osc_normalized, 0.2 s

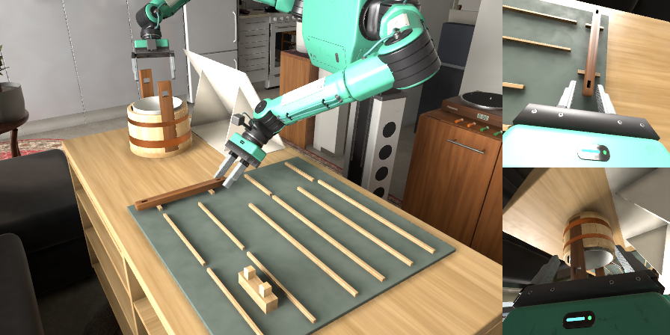R 699 -159 195, 11 51 -85, -98 20 0, 110. L 642 329 32, 70 10 -71, 14 -99 0, 40. Base. Camera 953 1207 541, -36 -81 -45, -91 41 0

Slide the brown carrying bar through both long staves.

[0.000, 0.000, 0.000, 0.000, 0.000, 0.000, -1.00, -0.002, 0.001, 0.000, 0.000, 0.000, 0.000, 1.00, 0.000, 0.000, 0.000]
